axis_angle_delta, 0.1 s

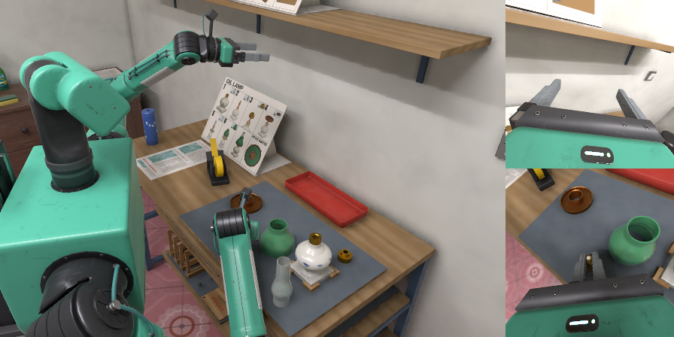R 401 198 84, 26 64 -72, 93 -37 0, 11. L 511 472 523, 99 6 -12, 6 -100 0, 110. Camera 220 -636 821, 21 83 -52, 97 -24 1

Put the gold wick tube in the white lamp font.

right position: 0.3 -0.2 2.5; rotation: -0.02 0.02 -1.00 2.5; gripper: 0.6
left position: 0.0 0.0 0.0; rotation: 0.68 -0.74 -0.02 0.1
